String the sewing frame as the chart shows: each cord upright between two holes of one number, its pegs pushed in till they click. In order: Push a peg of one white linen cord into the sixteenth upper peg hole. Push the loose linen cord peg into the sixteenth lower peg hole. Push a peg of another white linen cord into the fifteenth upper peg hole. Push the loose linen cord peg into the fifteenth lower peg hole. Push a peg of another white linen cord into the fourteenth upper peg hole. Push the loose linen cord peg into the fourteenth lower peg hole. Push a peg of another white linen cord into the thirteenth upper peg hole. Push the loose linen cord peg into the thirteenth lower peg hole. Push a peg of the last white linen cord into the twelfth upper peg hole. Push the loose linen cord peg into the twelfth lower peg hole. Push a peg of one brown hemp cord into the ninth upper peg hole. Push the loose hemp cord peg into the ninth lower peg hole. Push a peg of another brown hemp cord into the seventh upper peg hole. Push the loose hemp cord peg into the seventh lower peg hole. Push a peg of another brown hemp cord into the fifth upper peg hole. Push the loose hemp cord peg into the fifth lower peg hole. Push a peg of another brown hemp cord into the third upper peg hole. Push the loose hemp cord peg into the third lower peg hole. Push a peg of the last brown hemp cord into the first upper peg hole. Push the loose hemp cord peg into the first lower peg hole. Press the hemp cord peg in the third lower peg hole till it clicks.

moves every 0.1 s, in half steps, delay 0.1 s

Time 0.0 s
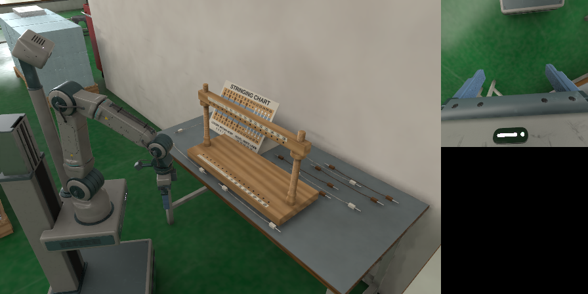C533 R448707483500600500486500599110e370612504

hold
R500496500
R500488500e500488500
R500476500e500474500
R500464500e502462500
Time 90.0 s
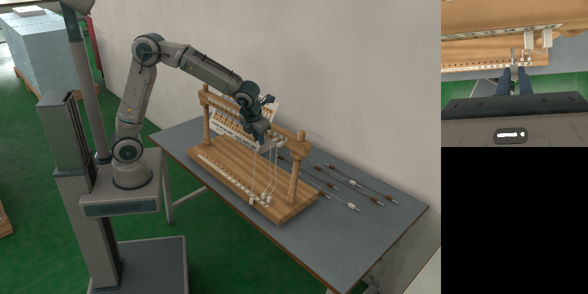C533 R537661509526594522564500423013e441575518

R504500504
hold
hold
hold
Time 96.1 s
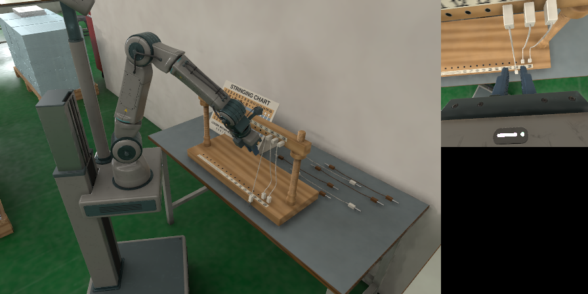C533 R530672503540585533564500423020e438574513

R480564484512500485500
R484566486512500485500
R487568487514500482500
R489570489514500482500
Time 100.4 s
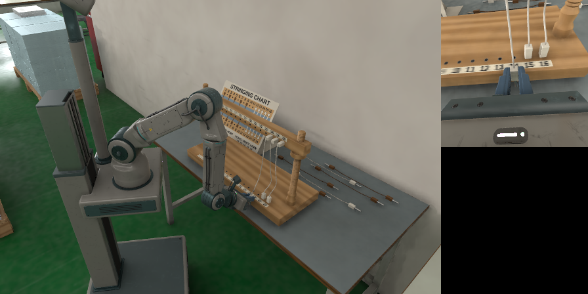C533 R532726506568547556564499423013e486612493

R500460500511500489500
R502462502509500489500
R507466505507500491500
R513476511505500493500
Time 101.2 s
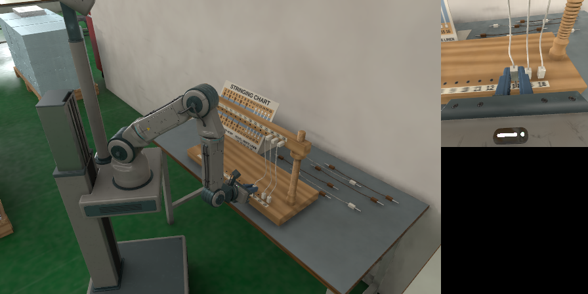C533 R536715508572535560564500423013e483609492

R518496516
R515498512
R511498509
hold
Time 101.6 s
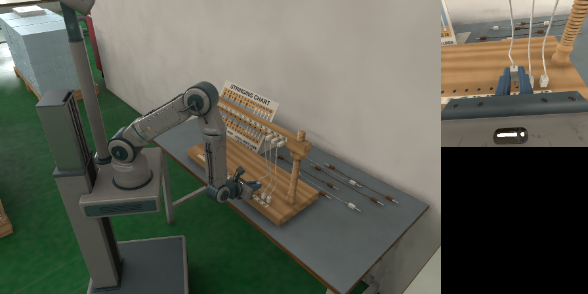C533 R540714512572535560564500423013e484608494

hold
R500500500
Re503502508
hold
hold
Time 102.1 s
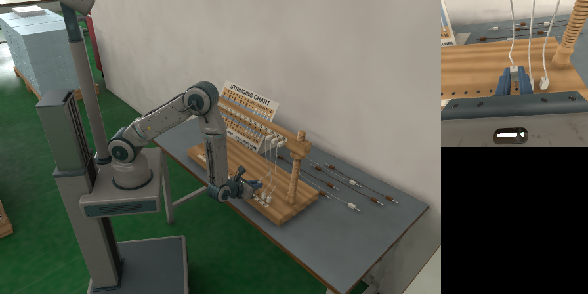C533 R540714512572535560564500423013e484609496

R500500500
R500502500
R502506502
R502508502
R500508502
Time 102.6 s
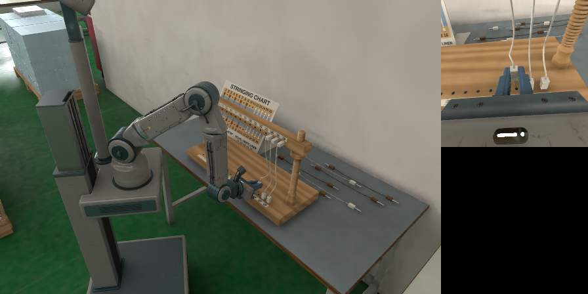C533 R540715513572535560564500423013e485609496

R500506500
R500506498
R500508498
R500508500
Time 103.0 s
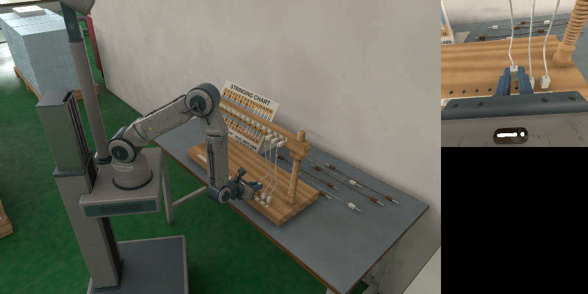C533 R540716512572535560564500423013e485611495

R500508500
R500508500
R500508498
R500508498
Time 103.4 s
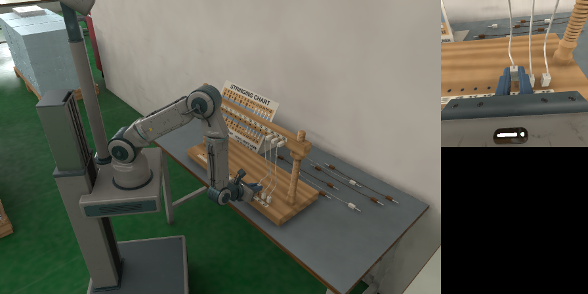C533 R540718513572535560564500423013e486612495

R500508500
R500510500
R500512500
R502512500
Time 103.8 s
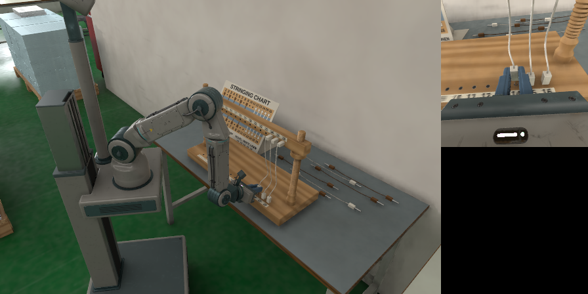C533 R540720512572535560564500423013e488614494

R502514500
R500512500
R500514500
R500514500
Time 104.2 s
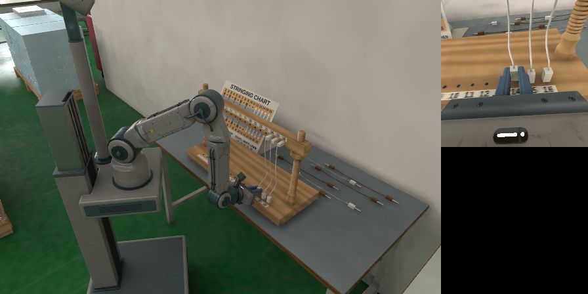C533 R540722512572535560564500423013e488616494

R502516500
R502514500
R502512502
R502512502
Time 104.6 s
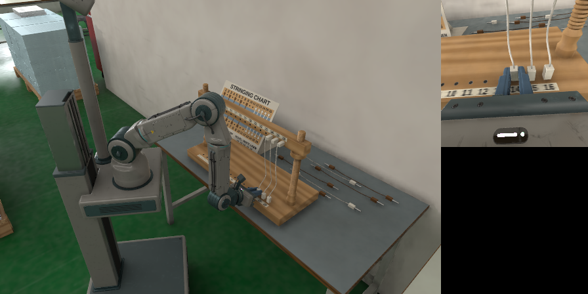C533 R540724512572534560564500423013e490618493

R502510502
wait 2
R502504500
R502502500
R502500500
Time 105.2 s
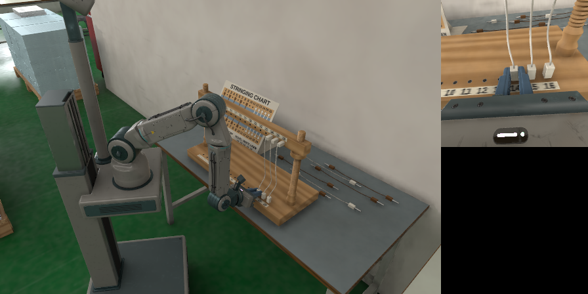C533 R540725512572534560564500423013e490618493

hold
hold
R502498500
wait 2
R502498500500500500515
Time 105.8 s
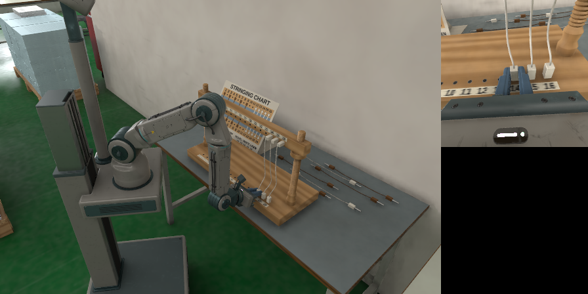C533 R540725512572535560564500423013e490618493

R500500498500500500506
R496500496
R491496491
R485492488
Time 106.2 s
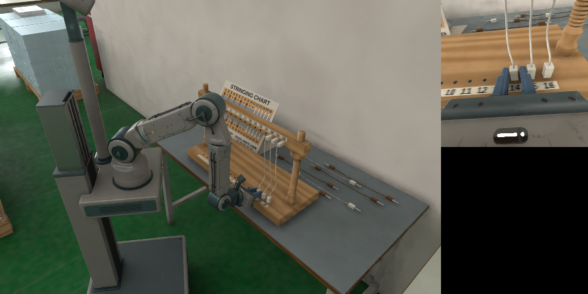C533 R540725512572535560564500423019e490618493

R482490484
R482492482
R488492481
R501496476
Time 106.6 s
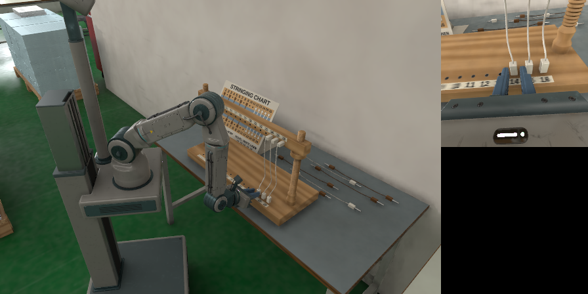C533 R536723508572535560564500423019e488616491

R515498470502500500500
R523502467
R526502467
R528502467500500498500
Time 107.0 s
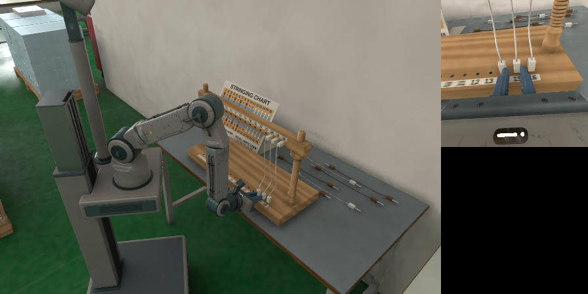C533 R540723502572535560564501423019e488617488

R529502471
R522504481
R515502492
R508502499
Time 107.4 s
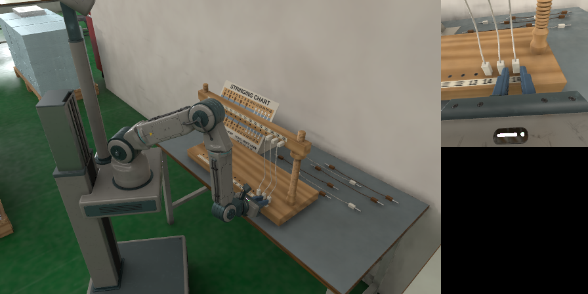C533 R545723497572534560564500423019e488619486

hold
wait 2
R502500502
R506502503
R511504509
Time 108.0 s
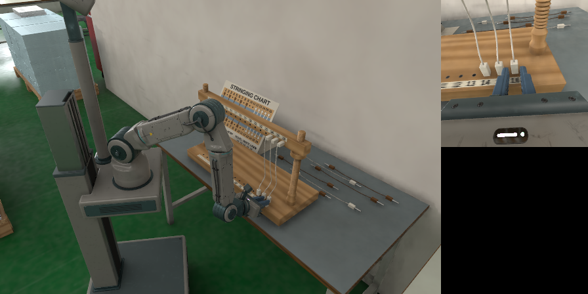C533 R546723498572534560564500423019e489620486

R513506513e510508513
R514506515
R513506513
R511504509
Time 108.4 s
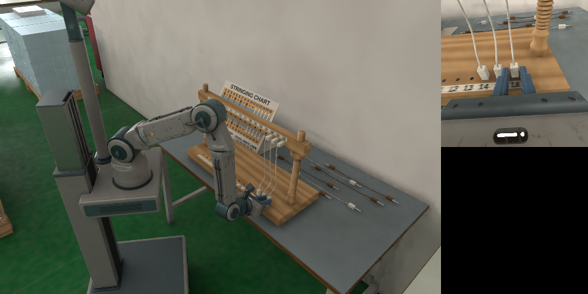C533 R549725500572534560564500423019e490621488

R509502505
hold
hold
hold
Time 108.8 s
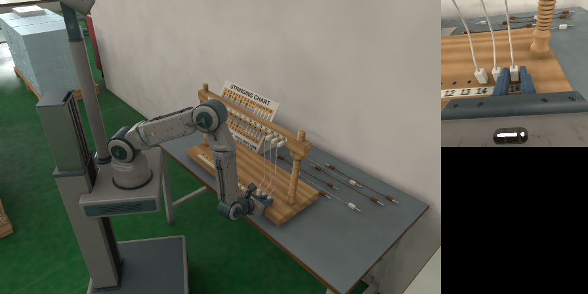C533 R550725501572534560564500423019e491622489

R500500500500500500481
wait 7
R500502500
R500504500
R500506500
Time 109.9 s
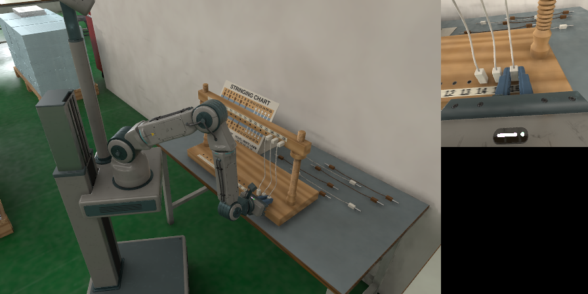C533 R550725501572534560564500423013e491622489

R500510500
hold
hold
hold
hold
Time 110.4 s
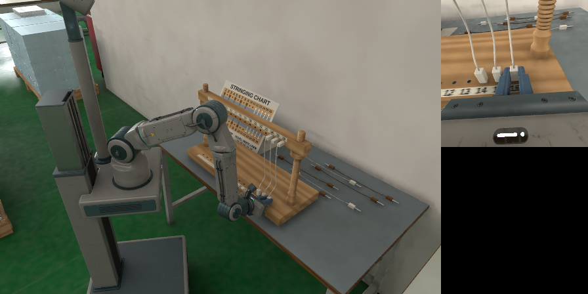C533 R550725501573533560564500423013e491622488

R500504500500500500514
R500500498500500500506
R498498498
R494494497
R487494491
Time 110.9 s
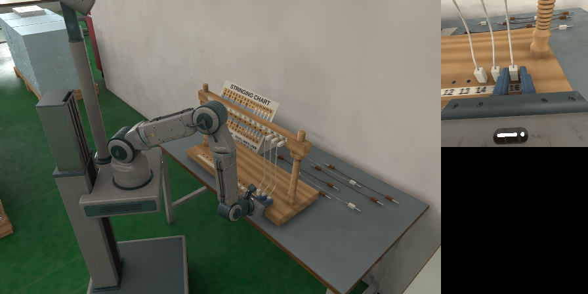C533 R550725501573533560564500423019e491622488

R482492486
R478488482498498498500
R476488481496494498500
R474488481492486499500
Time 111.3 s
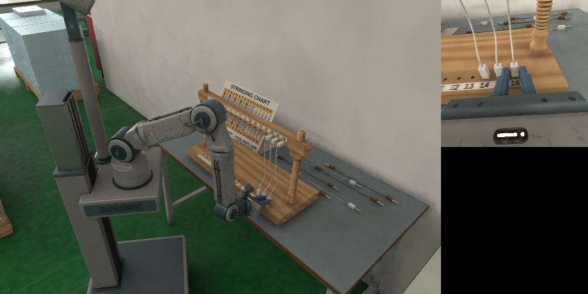C533 R547723498573533560564499423019e489620486

R476486481488480497500
R476484481483476496500
R476484481481472496500
R476486481479470494500
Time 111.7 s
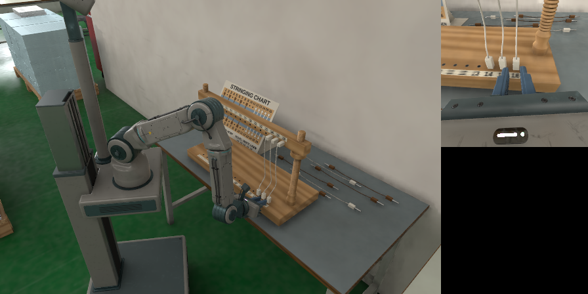C533 R541721494565537566573492432019e487617485

R478486480479468494500
R476486481479468496500
R475486479479470496500e495488511
R476486481479470494500e497490512
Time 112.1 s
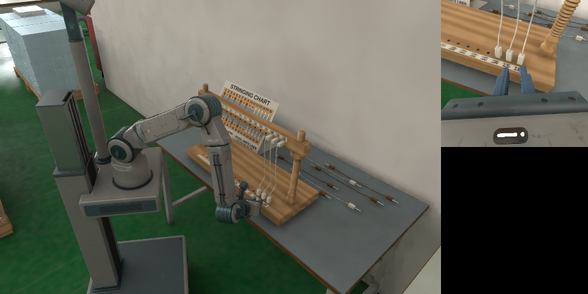C533 R536718490551546573586480453019e485614486

R476486483479470492500
R476488483481470492500
R476488483481470492500
R478488484481470492500
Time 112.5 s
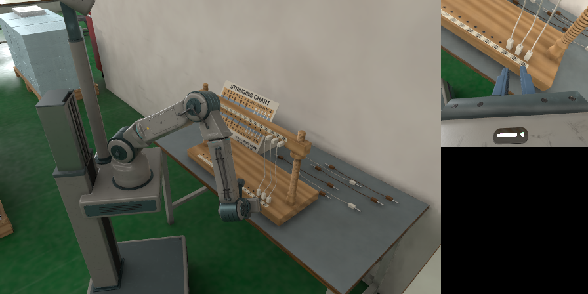C533 R531715486537554575592470476019e484612488

R476488487479470492500
R476490483479470492500
R476490483481470492500
R476488481481470492500
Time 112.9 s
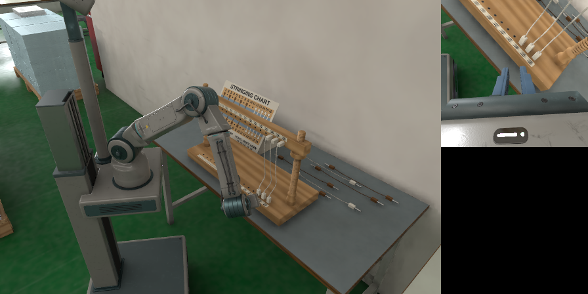C533 R526712482525563573593462501019e483609489

R476486483481470490500
R476486483479470490500
R478488482479470492500
R478488480481470492500
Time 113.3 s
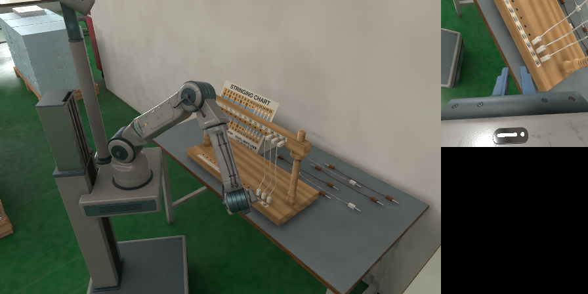C533 R520709478513574567586458530019e480604493

R478490480481470492500e492486519
R480490480481470492500
R482492484481470492500
R484496486481470492500
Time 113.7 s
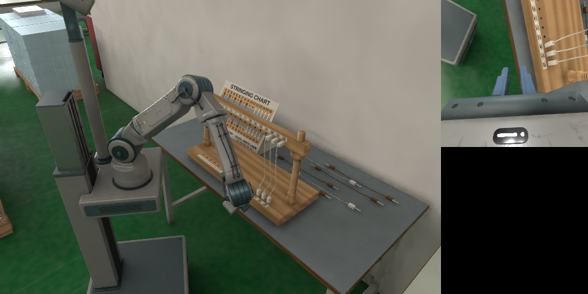C533 R516707474504582558574459553019e478601496

R485496488481470492500
R485498490481470492500
R487498489481470492500
R489498489481470492500
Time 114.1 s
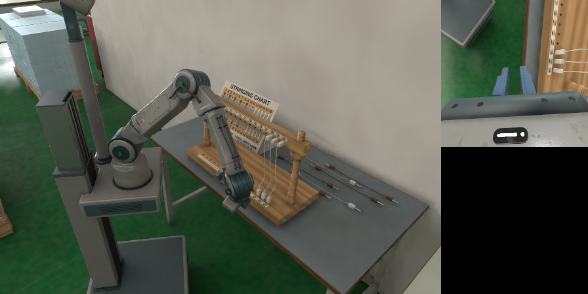C533 R513707471498589546557463573019e475597500

R489498489481470492500
R489498489481470492500
R489498489481470492500
R489498489481468492500
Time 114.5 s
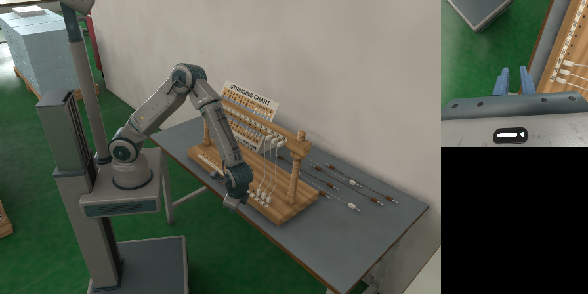C533 R510706469495594533537472588019e472594503

R489498489481468492500
R489496487481470492500e483484524
R489496487481470492500
R489496489481470492500
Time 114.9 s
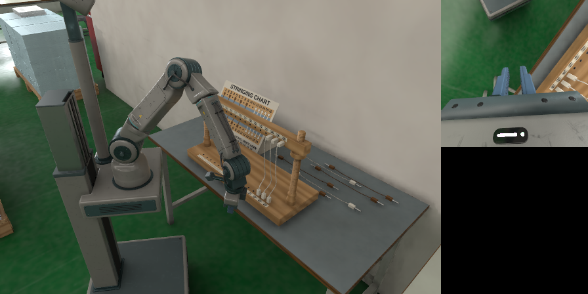C533 R508706467495598520518481597019e469591506

R491494489481470492500
R491494489483472494500
R493496491485478494500
R495500494489484495500
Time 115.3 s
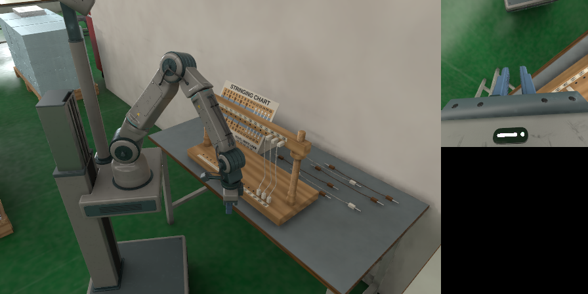C533 R506705464498600506495494600019e464587509

R498500496492490497500
R498500498496494500500
hold
hold
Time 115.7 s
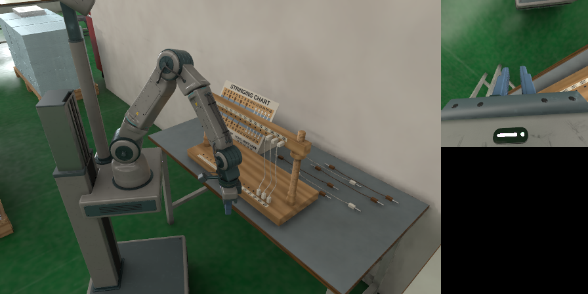C533 R506705463500600500487500599019e462586511

hold
R500496500
R500488500e500488502
R502474500e502472502
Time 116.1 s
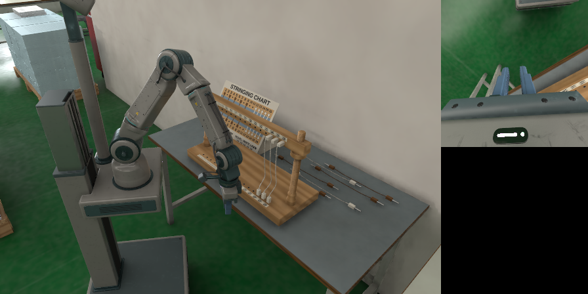C533 R506703463499600500486500599019e462585511

R502460500e502460500
R500450500e496454500
R498446500e492452503
R500452500e496454502
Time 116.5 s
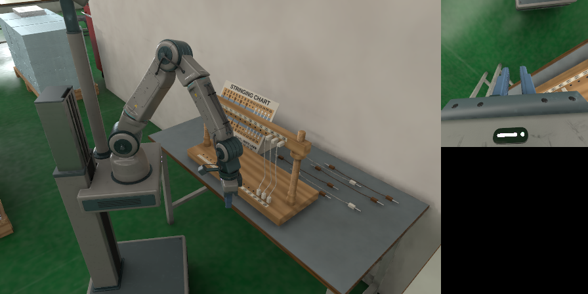C533 R506694463499600500487500599019e461576511

R500458500e500458500
R500460500e500458500
R500458502e500458500
R500460502e500458500
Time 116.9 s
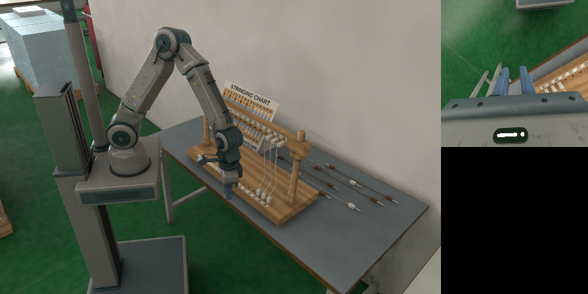C533 R506685463499600500487500599019e461567511

R500458500e500458500
R500458498e500458500
R500458500e500458500
R500462500e502458500
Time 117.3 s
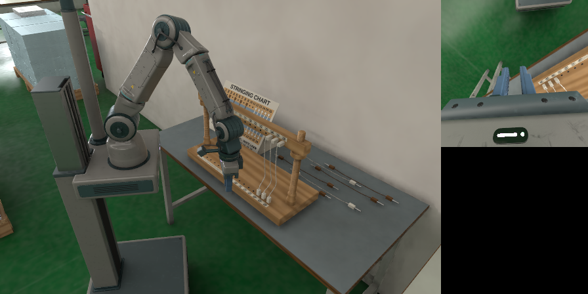C533 R506677463499600500486500599019e461560511

R500466500e506460499
R500478500e508470499
hold
hold
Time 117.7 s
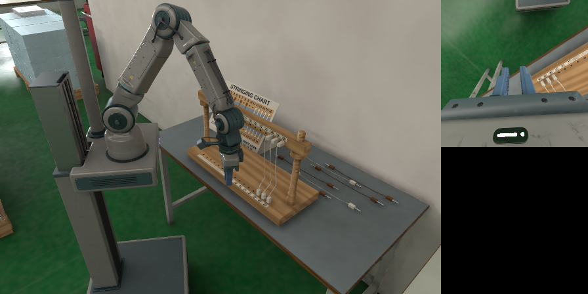C533 R506671463499600500486500599019e463552511

hold
hold
R500498500
B500500499
B500500494
